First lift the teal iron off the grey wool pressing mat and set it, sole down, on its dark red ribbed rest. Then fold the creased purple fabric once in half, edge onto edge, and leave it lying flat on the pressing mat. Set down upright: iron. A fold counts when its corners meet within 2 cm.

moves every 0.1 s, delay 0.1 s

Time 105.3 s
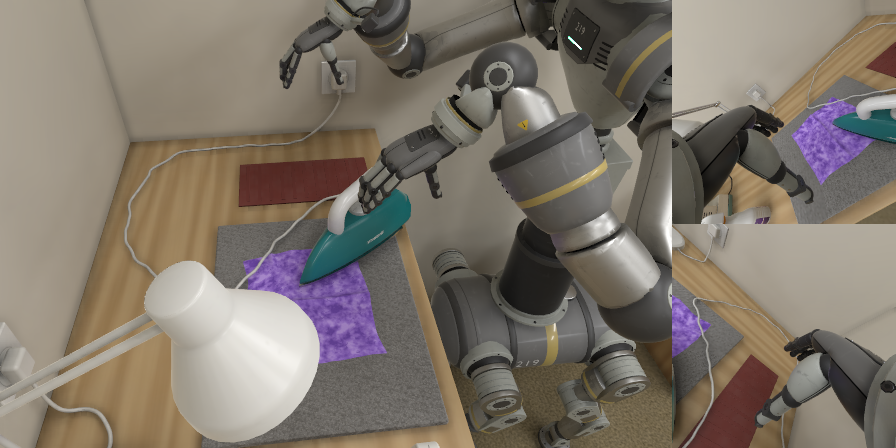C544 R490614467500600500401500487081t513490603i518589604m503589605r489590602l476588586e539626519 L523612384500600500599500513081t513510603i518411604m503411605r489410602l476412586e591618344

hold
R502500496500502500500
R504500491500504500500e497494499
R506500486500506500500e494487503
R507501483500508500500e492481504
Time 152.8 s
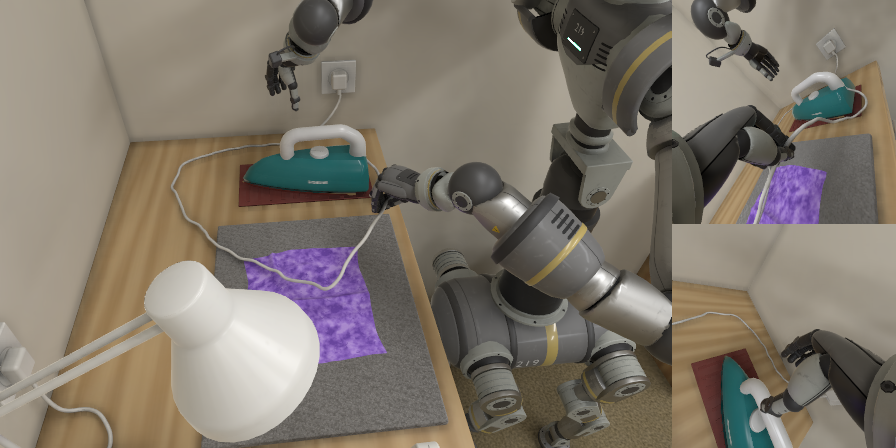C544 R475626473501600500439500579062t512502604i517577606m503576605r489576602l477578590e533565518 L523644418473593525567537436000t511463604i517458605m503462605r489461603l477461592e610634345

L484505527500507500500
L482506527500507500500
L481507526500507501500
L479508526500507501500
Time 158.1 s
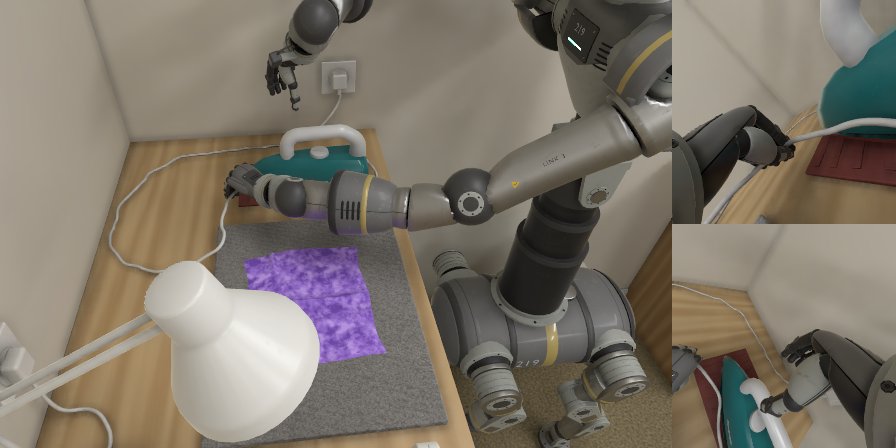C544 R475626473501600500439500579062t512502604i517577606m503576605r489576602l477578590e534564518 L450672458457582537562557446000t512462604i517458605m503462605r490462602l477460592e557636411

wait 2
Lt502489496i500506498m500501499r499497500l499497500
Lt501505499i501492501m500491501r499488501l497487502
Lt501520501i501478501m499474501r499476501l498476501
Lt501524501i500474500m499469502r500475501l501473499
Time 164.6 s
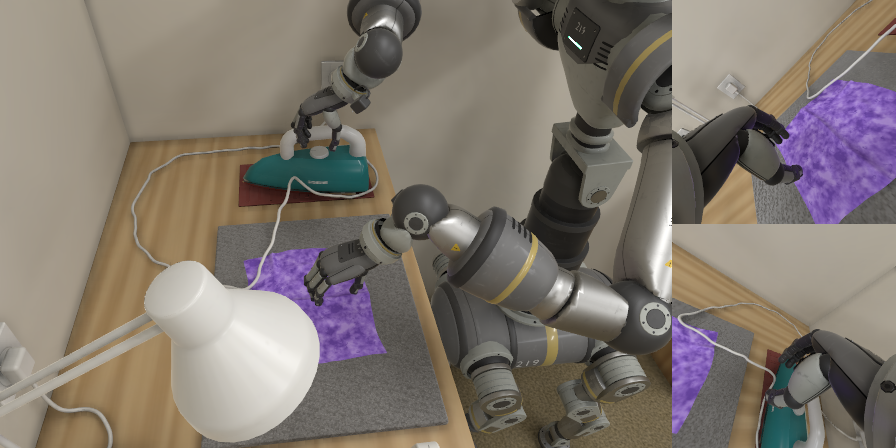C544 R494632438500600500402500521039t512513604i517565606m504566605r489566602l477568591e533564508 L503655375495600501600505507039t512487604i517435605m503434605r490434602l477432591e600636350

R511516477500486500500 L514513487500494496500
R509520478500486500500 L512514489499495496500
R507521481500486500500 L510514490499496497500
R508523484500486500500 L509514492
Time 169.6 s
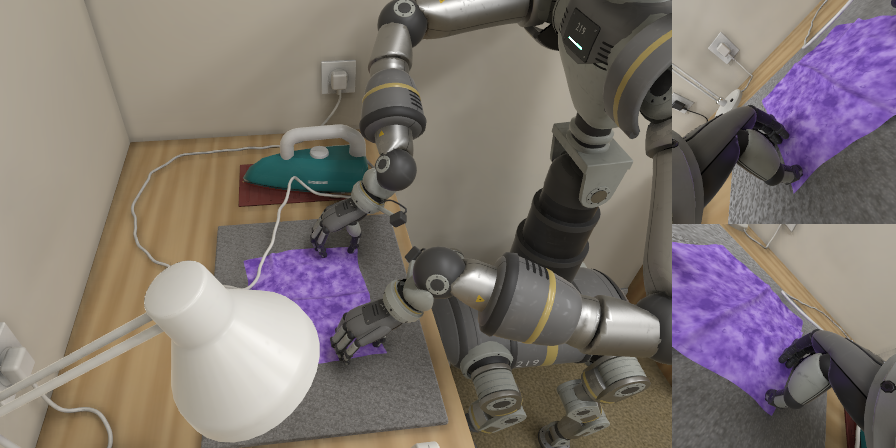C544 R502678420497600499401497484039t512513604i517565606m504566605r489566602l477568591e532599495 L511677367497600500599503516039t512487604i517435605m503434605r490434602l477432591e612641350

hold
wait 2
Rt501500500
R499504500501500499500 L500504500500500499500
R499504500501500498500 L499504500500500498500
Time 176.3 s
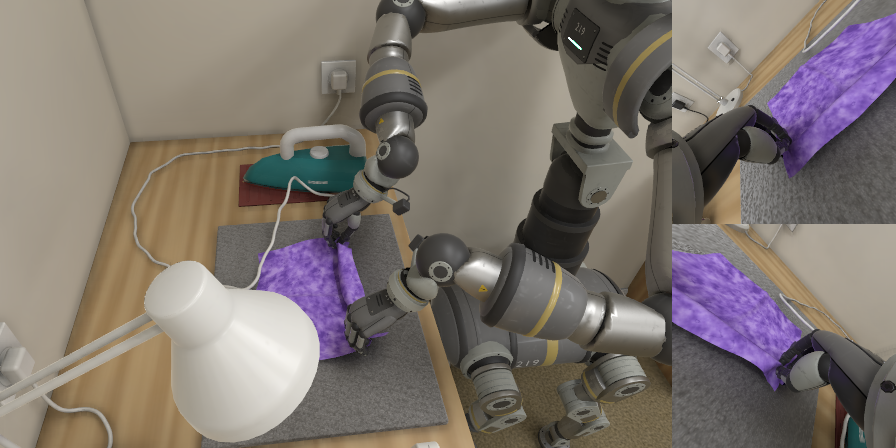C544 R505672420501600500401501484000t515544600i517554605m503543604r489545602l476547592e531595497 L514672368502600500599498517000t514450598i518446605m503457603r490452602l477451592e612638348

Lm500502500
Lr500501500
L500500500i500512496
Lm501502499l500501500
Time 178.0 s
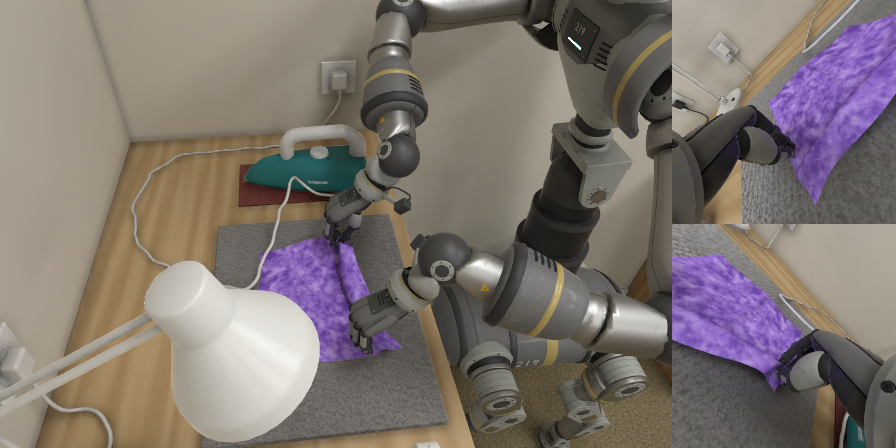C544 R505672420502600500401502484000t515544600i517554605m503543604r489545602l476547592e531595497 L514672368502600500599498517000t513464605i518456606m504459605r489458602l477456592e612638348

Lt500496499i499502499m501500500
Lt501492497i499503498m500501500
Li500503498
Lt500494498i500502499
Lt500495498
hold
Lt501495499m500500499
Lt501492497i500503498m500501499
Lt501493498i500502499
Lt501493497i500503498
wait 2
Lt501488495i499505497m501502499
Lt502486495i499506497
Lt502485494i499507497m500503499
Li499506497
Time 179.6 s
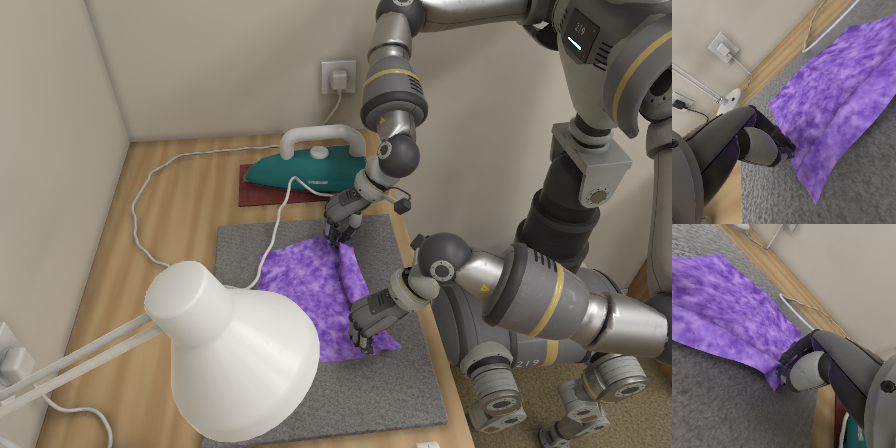C544 R505672420502600500401502484000t515544600i517554605m503543604r489545602l476547592e531595497 L514672368502600500599498517000t512462604i518457606m504460605r489458602l477456592e612638348

Lt501491497i499504498m500501500
Lt501493498i500501500
L501500501t501499500i500497500m500495501r500495501l499496501
L502500501500499501500t501514501i501485501m499483501r500488501l498488502
L503499502t501523501i501478500m499476501r500479500l500477500
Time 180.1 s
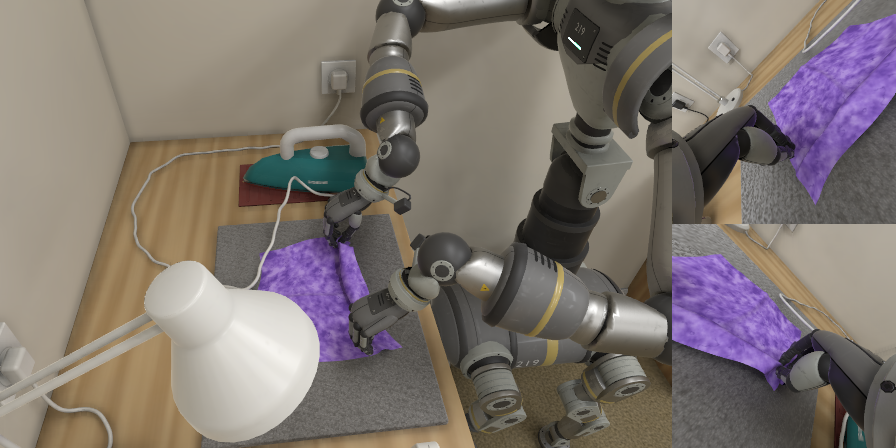C544 R505672420502600500401502484000t515544600i517554605m503543604r489545602l477547592e531595497 L514672368502600500599498517000t512463605i518455606m503457605r489455603l476453592e613638348

L503499503500498501500t500525500i500481500m500477500r500478499l501480499
L503500503499498501500t500517499i499486498r500486499
L503500503499498501500m501494499r500493499l501493499
L503500503500498501500i500497499r500497500
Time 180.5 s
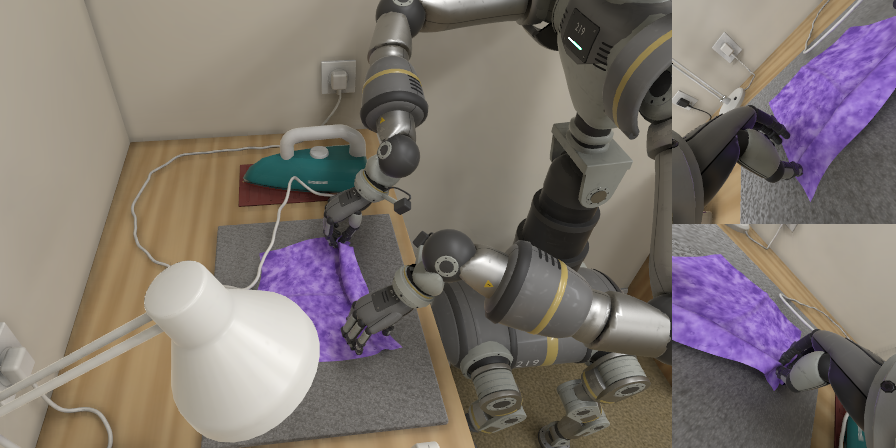C544 R505672420502600500401502484000t515544600i517554605m503543604r489545602l476547592e531595497 L516672369500600500598500519044t513488605i518433606m503431606r489432602l477431592e614639348

L502500502l500498500
L501502501
L501503500
L501505500
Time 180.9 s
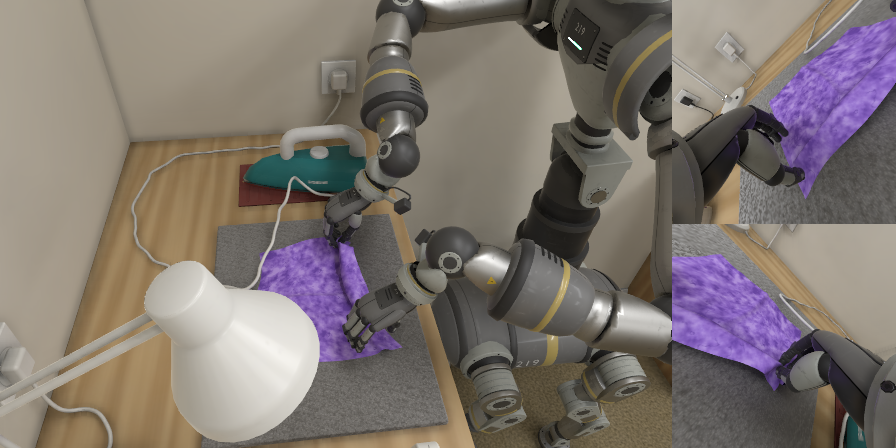C544 R505672420502600500401502484000t515544600i517554605m503543604r489545602l477547592e531595497 L516672370499600500598501521047t513490605i518431605m503430605r489430602l477428592e615639349

L500507500
L500508500
L500508500
L500507500
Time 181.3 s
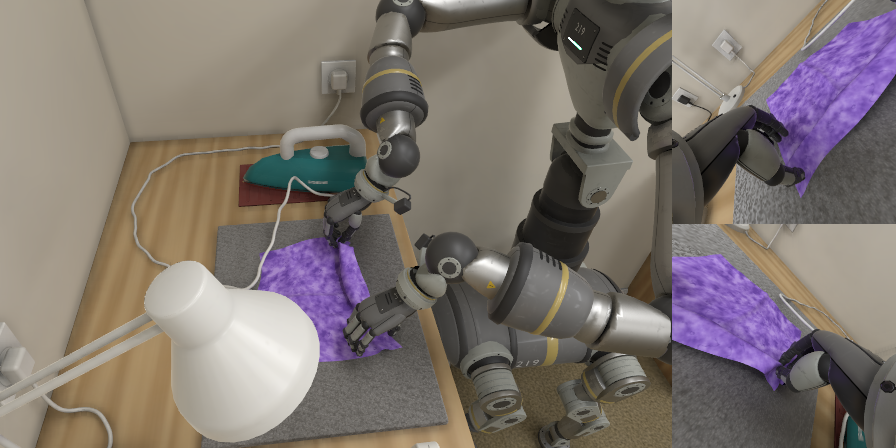C544 R505672420502600500401502484000t515544600i517554605m503543604r489545602l477547592e531595497 L517675370499600500598501521047t513491605i518431605m503430605r489430602l477428592e615640349

L500505500
L500503500
hold
hold
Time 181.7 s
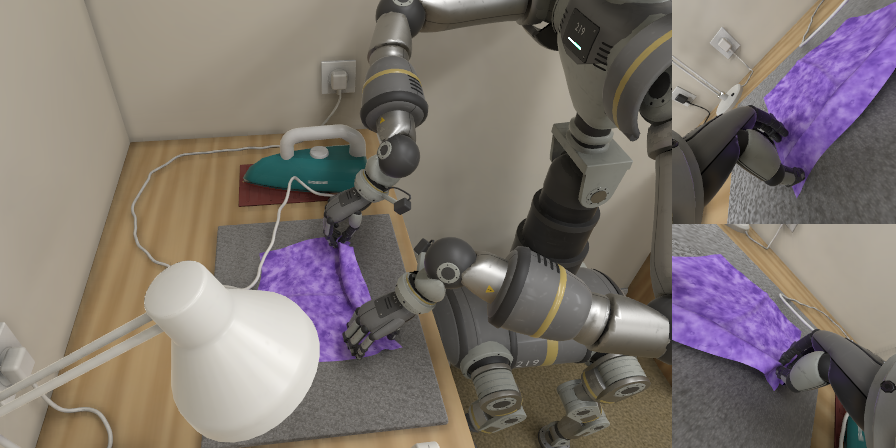C544 R505672420502600500401502484000t515544600i517554605m503543604r489545602l477547592e531595497 L517677370499600500598501521047t513491605i518431605m503430605r489430602l477428592e616641350

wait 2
L500501500
L500503500
L500504500
L500504500
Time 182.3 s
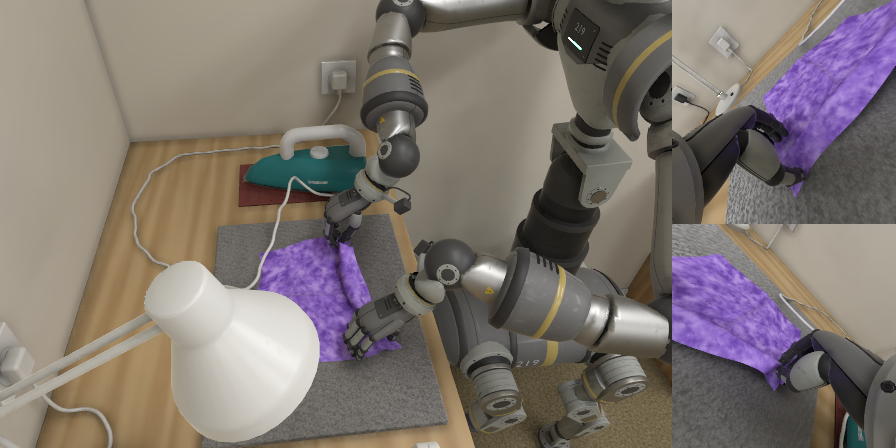C544 R505672420502600500401501484000t515544600i517554605m503543604r489545602l476547592e531595497 L517677370499600500598501521047t513491604i518431605m503431605r489430602l477428592e616641350

L500505500500499500500
hold
hold
L501504500
hold
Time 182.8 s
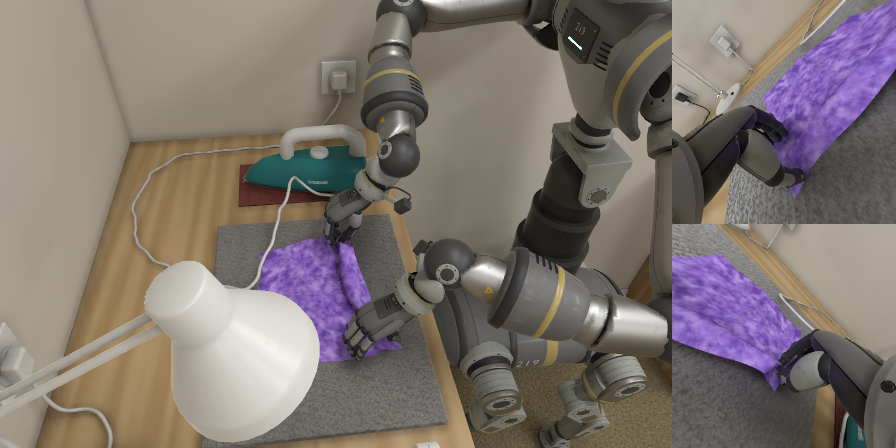C544 R505672420502600500401502484000t515544600i517554605m503543604r489545602l476547592e531596497 L517678370499600500598501522048t512491604i518431605m503431605r489430602l477428592e615641350

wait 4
R500500500
Lt501497500i500503500m500503500r500503500l500502500
Lt500495500i500505500m500505500r500505500l500504500
Li500505500r500505500l500504500
Li500505500m500505500r500505500l500504500
Lt501495500i500505500m500505500r500505500l500504500
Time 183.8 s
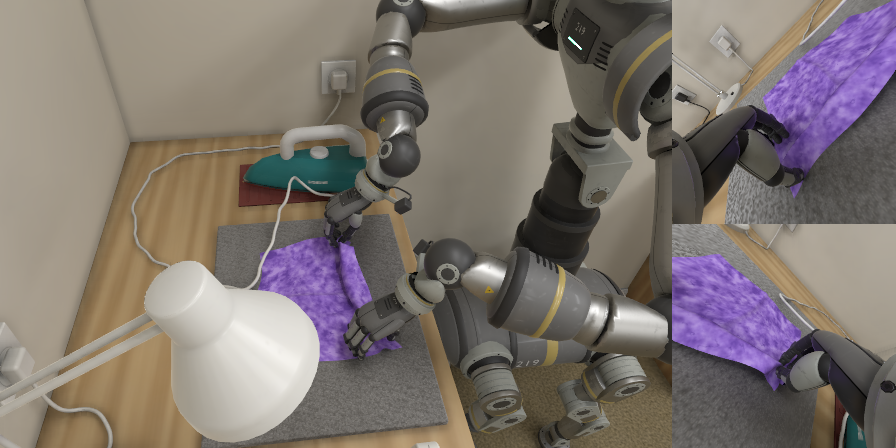C544 R505672420501600500401501484000t515544600i517554605m503543604r489545602l476547592e531595497 L517678370499600500598501521043t512490604i518434605m503434605r489434602l477432592e616641350

L500504499i500505500m500505500r500506500l500504500
Lt501499500i500506500m500505500r500506500l500504500
Li500506500m500505500r500506500l500504500
Li500506500m500505500r500506500l500505500
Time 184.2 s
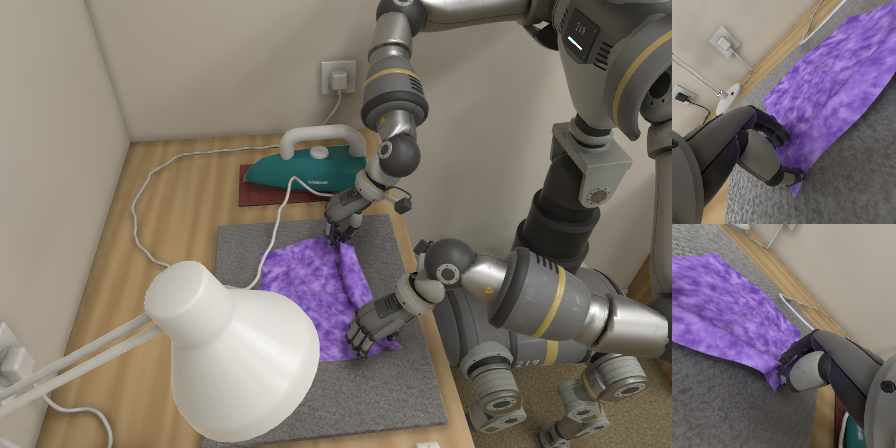C544 R505672420501600500401501484000t515544600i517554605m503543604r489545602l476547592e531595497 L517677370499600500598501521039t512490604i518439606m503440605r489441602l477437592e616641350

Li500507499m500505500r500506500l500505500
Li500508499m500505500r500506500l500505500
Li500503499m500505500r500506500l500505500
Lm500505500r500506500l500505500
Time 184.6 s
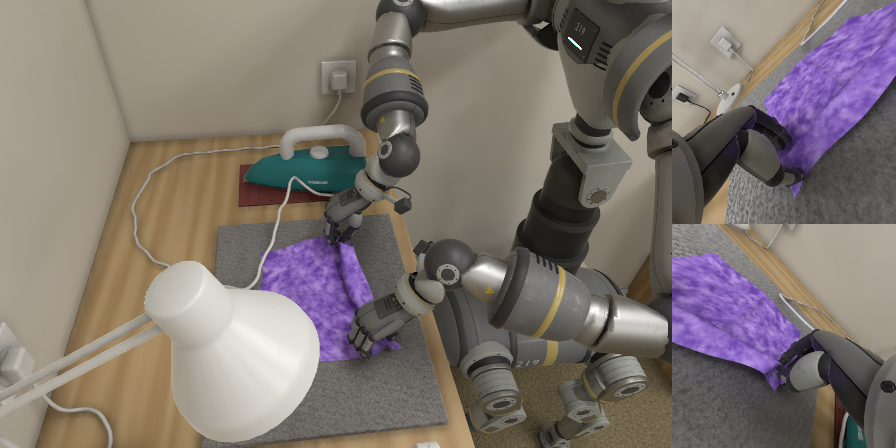C544 R505672420502600500401501484000t515544600i517554605m503543604r489545602l476547592e531595497 L516677370498600500598502522032t513490604i518444606m503446605r489449603l477443592e616641350

Lm500505500r500506500l500506500
Lm500505500r500506499l500506500
Lm500505500r500506499l500506500
Li500499500m500505500r500505500l500506500
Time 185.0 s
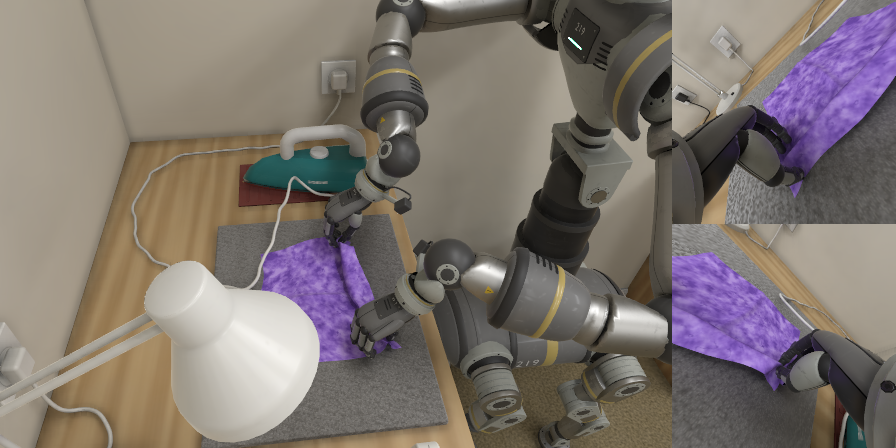C544 R505672420502600500401501484000t515544600i517554605m503543604r489545602l476547592e531595497 L516678370499600500598501521029t513490604i518444605m503452605r489457602l477451592e616641350

L501505500m500505500l500506500
Lm500505500l500506500
Lm500505500
Lm500505500
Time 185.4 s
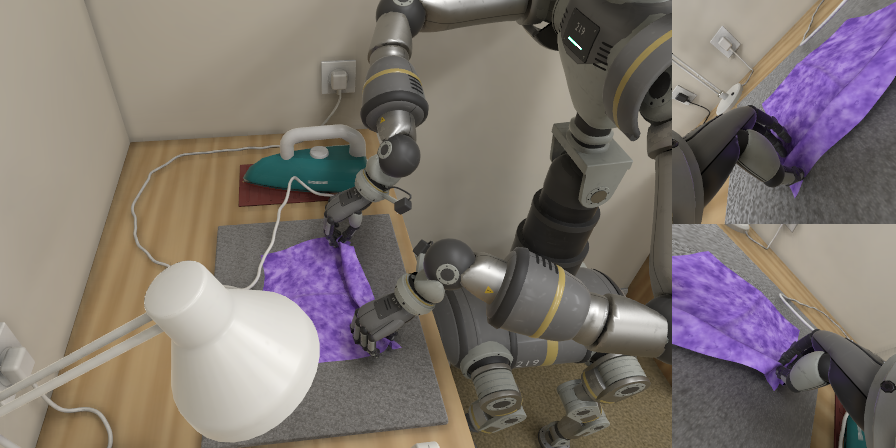C544 R505672420502600500401501484000t515544600i517554605m503543604r489545602l476547592e531595497 L516678370499600500598501521027t513490604i518443605m503457605r489461602l477458592e616641350

Lt501486499i499504499m500501499r500494500l500495499
Lt501476496i499509498m500502498r500495500l500495500
Lt502468493i499513497m501504497r500497500l500497500
Lt503473493i500510497m501505498r500501500l500501500
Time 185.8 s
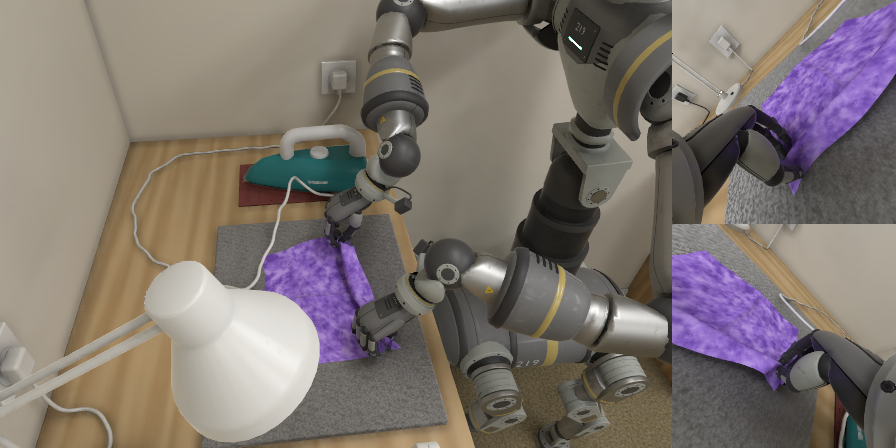C544 R505672420501600500401501484000t515544600i517554605m503543604r489545602l476547592e531595497 L517678370499600500598501521009t512477603i517449604m503462604r489457602l477455592e616641350

Lt502484495i500508498m501506499r500503500l500503500
Lm500506499r500504500l500504500
Lt499487495i500507498r500504500
Lt499486494i499507498
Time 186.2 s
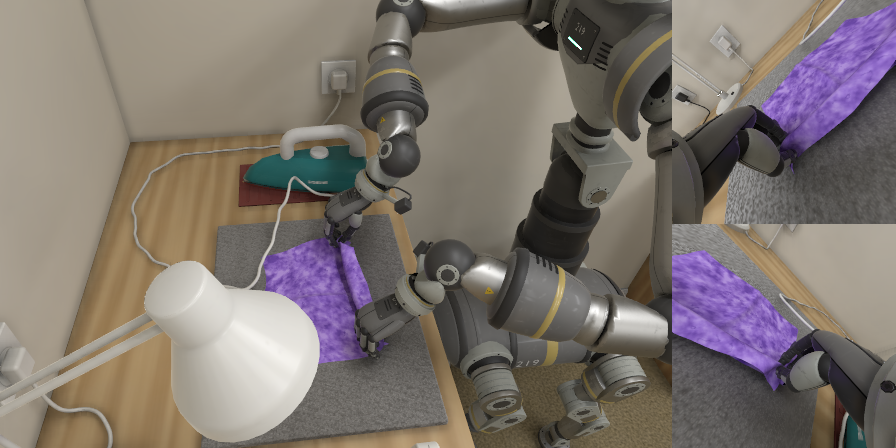C544 R505672420501600500401501484000t515544600i517554605m503543604r489545602l476547592e531595497 L516678370499600500598501522000t516468602i518455603m505464604r489460603l477459592e616641350

Lt499485494
hold
Li500508497
Lt499485494
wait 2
Lt498484492i499510496
Lt499483492m499504497
L501503500
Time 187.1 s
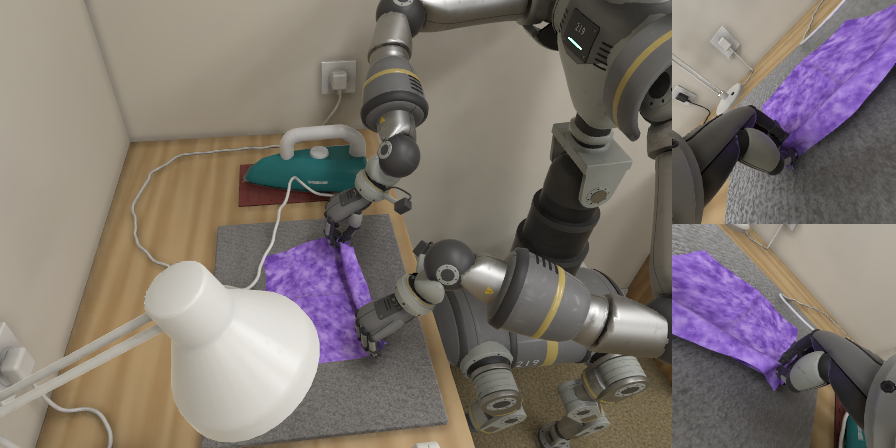C544 R505672420502600500401501484000t515544600i517554605m503543604r489545602l476547592e531595497 L516678370499600500598501522000t517466602i518455604m505465604r489462602l477460592e616641350

Lt499483492
Lt499483492i499511495
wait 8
R501499500 L501501500
R502498500 L502498500
R503498500 L502495500500501500500
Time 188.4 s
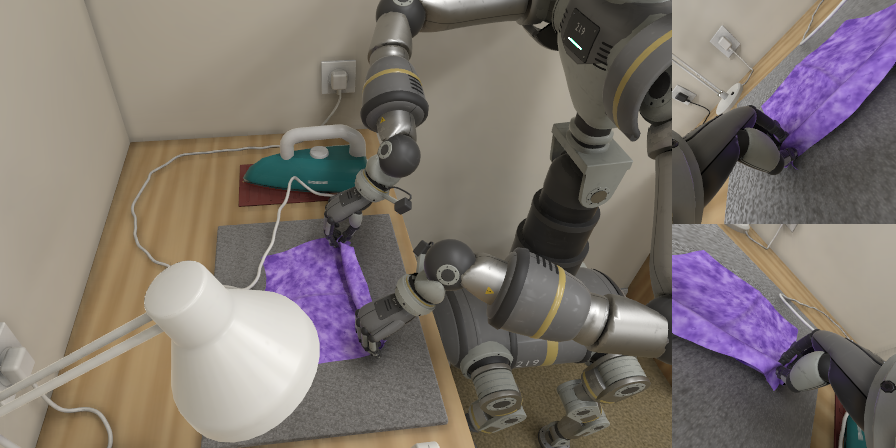C544 R505672420502600500401501484000t515544600i517554605m503543604r489545602l476547592e531595497 L517678370499600500598501522000t517466602i518455604m504466603r489462602l477460592e616641350

R504498500 L503492500
R505498500 L504491500
R506498501500501500500 L504492500
R507497501e500495498 L505492500500501499500
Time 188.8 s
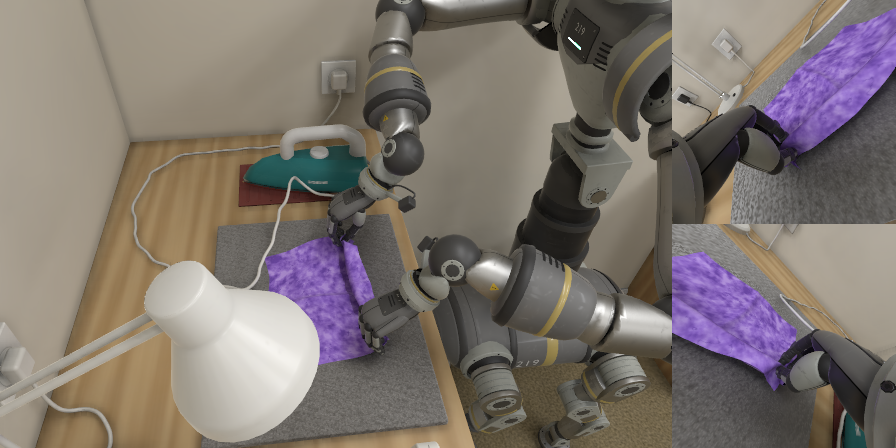C544 R507671420502600500401501484000t515544600i517554605m503543604r489545602l476547592e531595498 L518674370499600500598501521000t517466602i518455604m504466603r489462602l477460592e617640348

R508496501 L506492500
R510496501 L507492501
R511497502 L508492501
R511496502501500501500 L509492501500501500500
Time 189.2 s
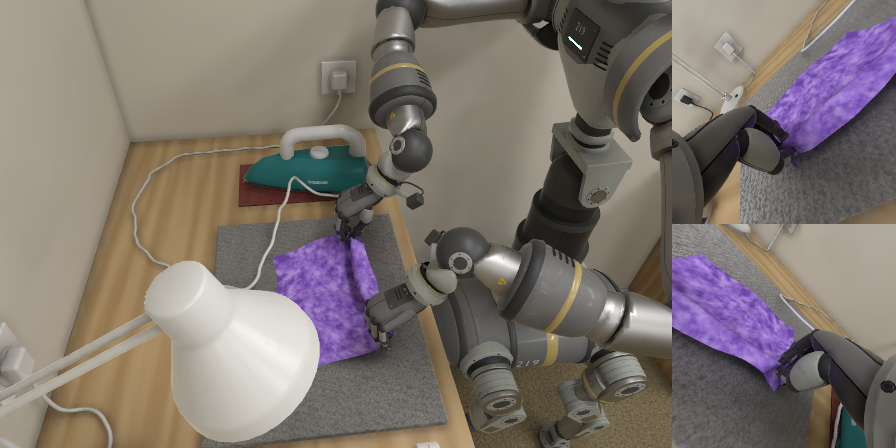C544 R510669421502600500401501484000t515544600i517554605m503543604r489545602l476547592e531593498 L521671370500600500598500520000t517466602i518455604m504466603r489462602l477460592e618638347

R511496501 L509493501
R511496500 L509494501
R511495501500501500500 L509495501
R511495502 L509494501500501499500
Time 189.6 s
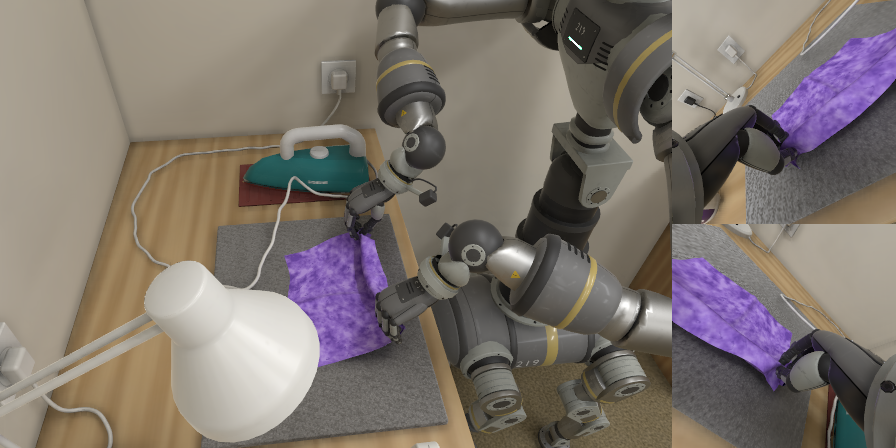C544 R516667421501600501401501484000t515544600i517554605m503543604r489545602l476547592e530592498 L525668371499600500598501519000t517466602i518455604m504466603r489462602l477460592e622634344

R511495501 L509495501
R509495501 L509495500
R508495501e500494499 L508495500
R507496501 L506495501
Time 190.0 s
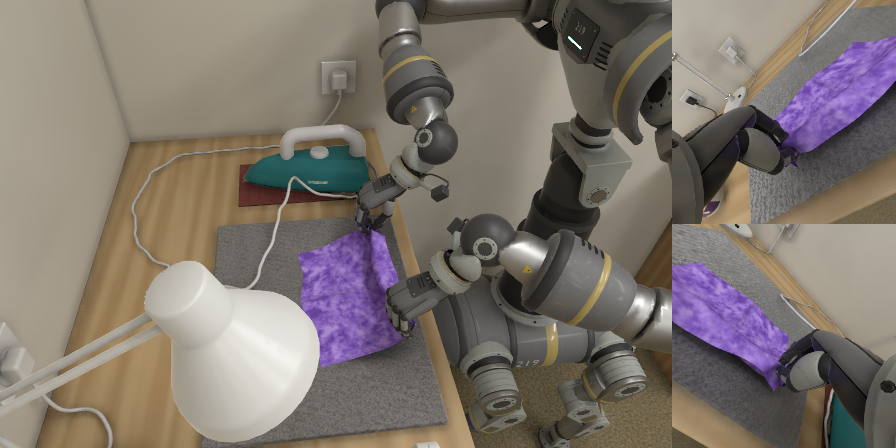C544 R520665422501600500401501485000t515544600i517554605m503543604r489545602l476547592e530590498 L529665371500600500598500518000t517466602i518455604m504466603r489462602l477460592e625632342

R506497500 L505495501500501500500
R504497500 L504496500
R503496500 L503497500
hold
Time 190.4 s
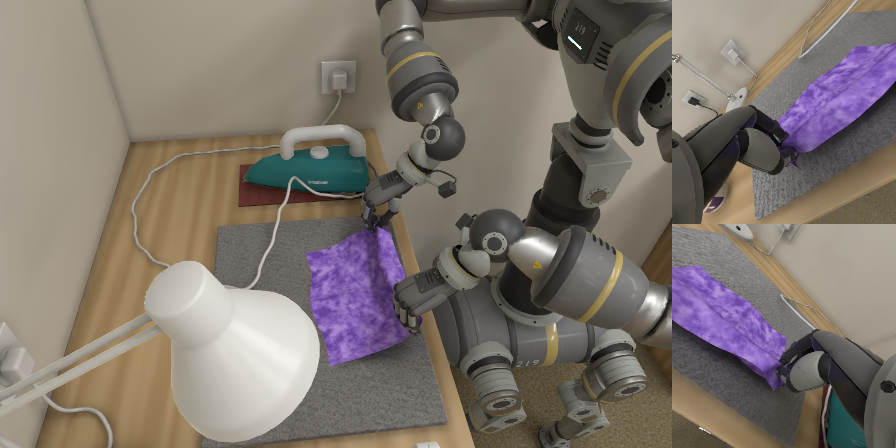C544 R522663422500600501401501485000t515544600i517554605m503543604r489545602l476547592e530589498 L531664371500600500599500517000t517466602i518455604m504466603r489462602l477460592e626630341

hold
L500500499
hold
hold
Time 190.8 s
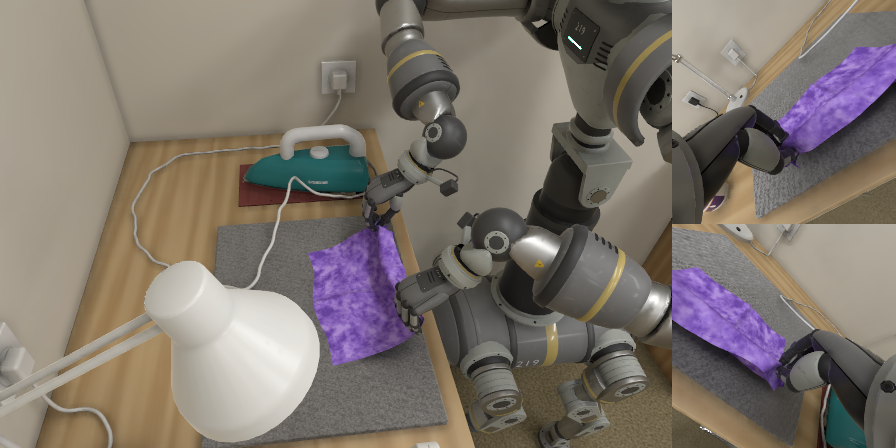C544 R522663422501600501401501485000t515544600i517554605m503543604r489545602l477547592e530589498 L531663371500600500598500517000t517466602i518455604m504466603r489462602l477460592e626630341

hold
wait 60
R498498499 L498498500500500499500
R495496498500500499500 L496495499500500498500
R493495498500500498500 L494494499501500498500
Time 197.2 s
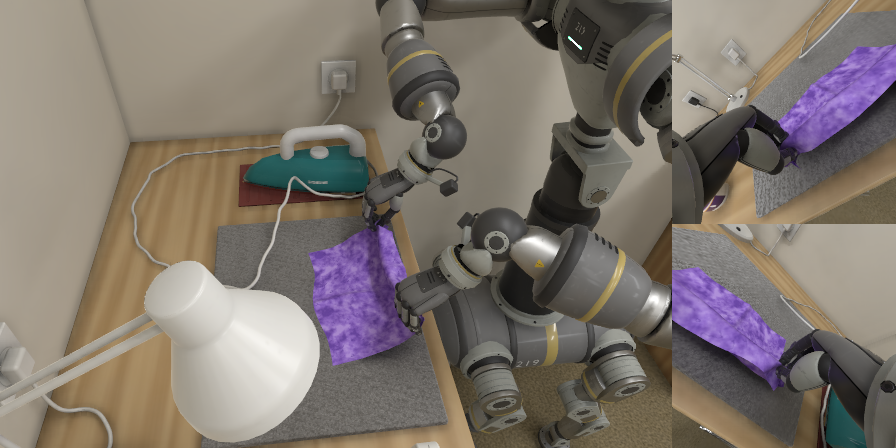C544 R522663422501600501401501485000t515544600i517554605m503543604r489545602l476547592e530589498 L531663371501600500598499517000t517466602i518455604m504466603r489462602l477460592e626630341

R491494498500500497500 L492494499501500498500
R491494498501500497500 L491494498500500497500
R489495498501500497500 L490494497500500496500
R489495497500499497500 L490495498501500496500
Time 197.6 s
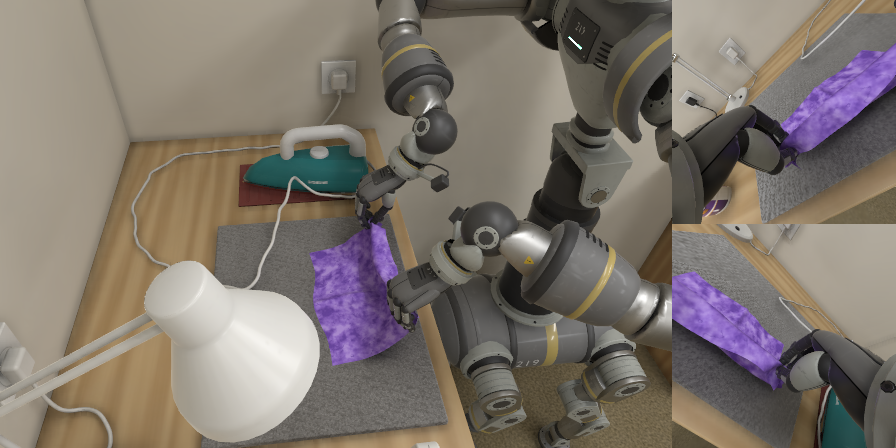C544 R518660421505600502401505485000t515544600i517554605m503543604r489545602l476547592e530588499 L527660370505600500598495517000t517466602i518455604m504467603r489462602l477460592e619630342

R488495497500499496500 L489495497501499497500
R487497498500500496500e500497499 L488496497501499496500
R487498497500500496500 L487497497501500496500
R487499497501499496500 L487499496501500496500
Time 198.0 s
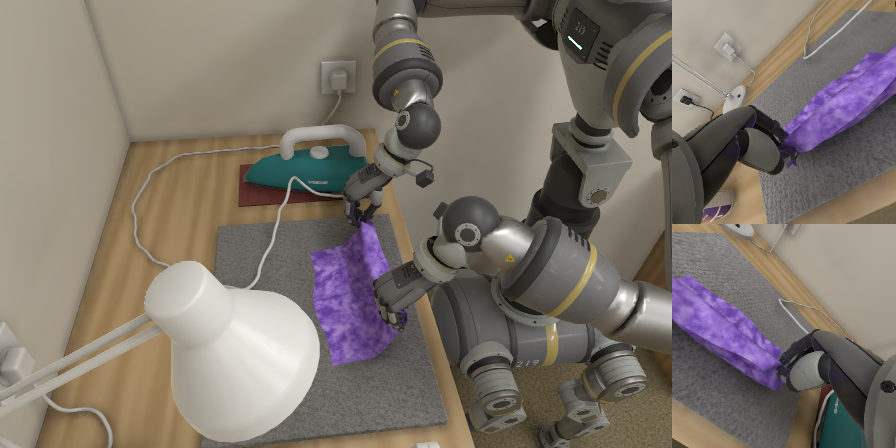C544 R513658420511599502402511485000t515544600i517554605m503543604r489545602l476547592e530587499 L522658369511599502598489518000t517466602i518455604m504467603r489462602l477460592e612631344

R487500496501499496500 L488500496500500496500
R487502497501500496500 L488502497500500496500
R488505498501500495500 L488503497501499496500
R489507498500499495500 L489505498501499495500
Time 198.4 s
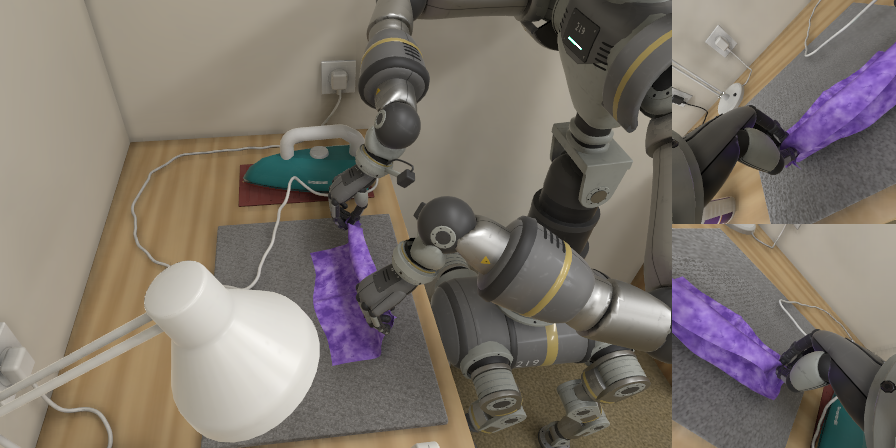C544 R508659419517598503403518484000t515544600i517554605m503543604r489545602l477547592e531589497 L517658367517598503597482518000t517466602i518455604m504467603r489462602l477460592e605632346

R490507498500499496500 L491507498501500495500
R491509498501500496500 L492508499501500496500
R493510498501500496500 L494509498500500496500
R495511498500500497500 L495510498500500496500
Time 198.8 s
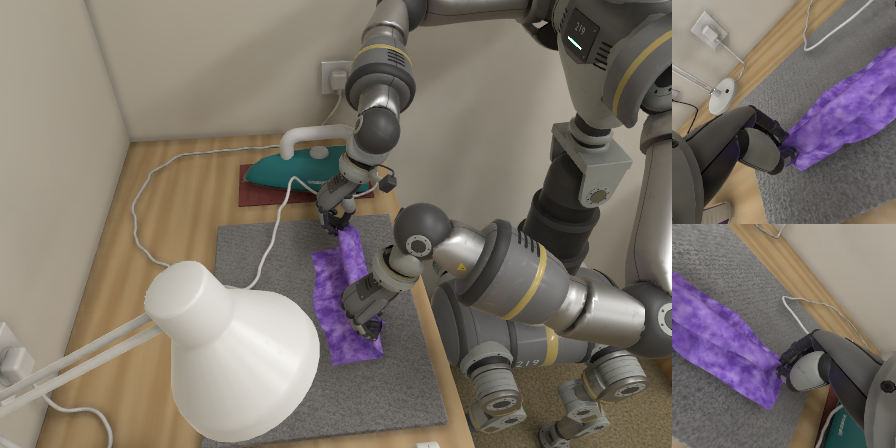C544 R504662418524597505404524484000t515544600i517554605m503543604r489545602l476547592e531592495 L514661367524597505595475518000t517466602i518455604m504467603r489462602l477460592e599633348

R496512499500500497500 L496511499501500497500
R497511500501499496500 L497510500501500497500
R498510499501499497500 L498510500501500497500
R500511499500500497500e502504495 L499510500500499497500
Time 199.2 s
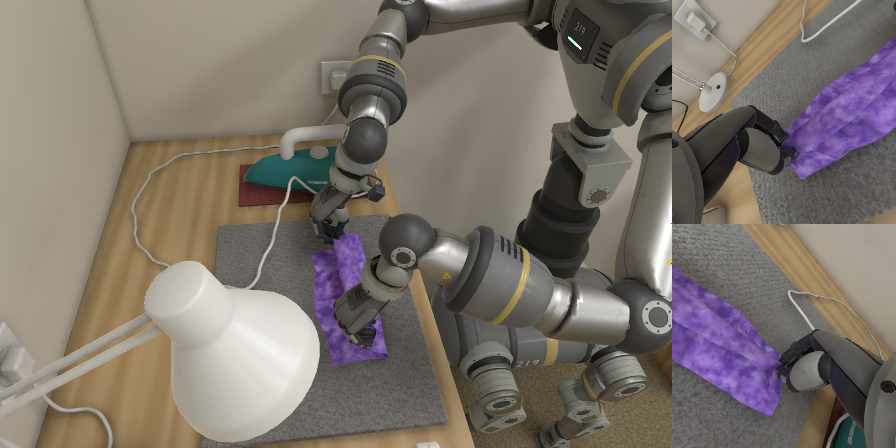C544 R502667417529595506406530483000t515544600i517554605m503543604r489545602l477547592e532596493 L512666366529595506594470518000t517466602i518455604m504467603r489462602l477460592e597634350

R501510500500500497500 L500510500500499497500
R501508500 L501509500500500498500
R501507501501500498500 L501508500500500498500
R500504501 L501505499
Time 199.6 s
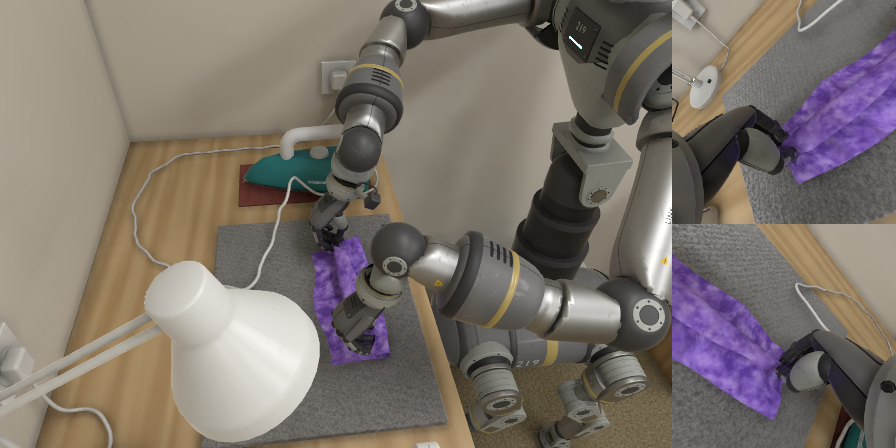C544 R503671417532594506407533483000t515544600i517554605m503542604r489545602l477547592e532598492 L512670366533594506592467518000t517466602i518455604m504467603r489462602l477460592e596635351

R500501500500500500500
L500500500
hold
hold
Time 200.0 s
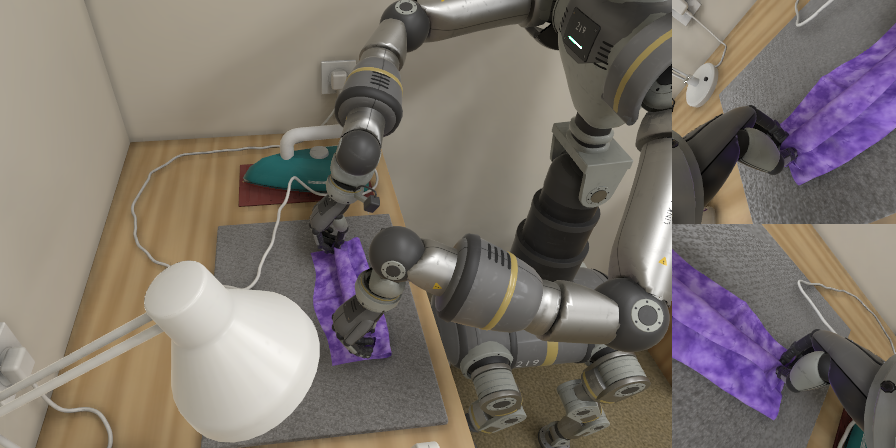C544 R503672417533594506407534483000t515544600i517554605m503542604r489545602l477547592e533598491 L512671366534594506592466519000t517466602i518455604m504467603r489462602l477460592e596635351

hold
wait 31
R500502500 L501502500
R500503500 L501504500
R501504500 L501505500
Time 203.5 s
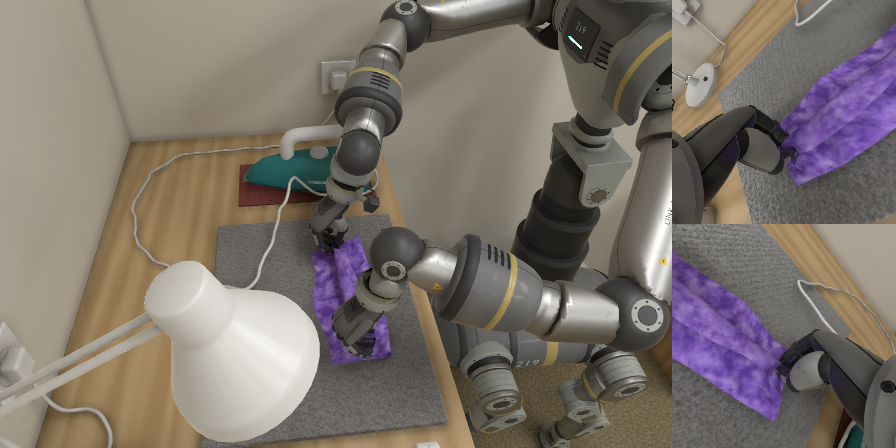C544 R503672417533594506407534483000t515544600i517554605m503542604r489545602l477547592e533599491 L513672366534594506592466519000t517466602i518455604m504467603r489462602l477460592e597635352

R501505500 L501505499
R501506500 L501506499
R500505500 L501506500
R501505500 L501505501
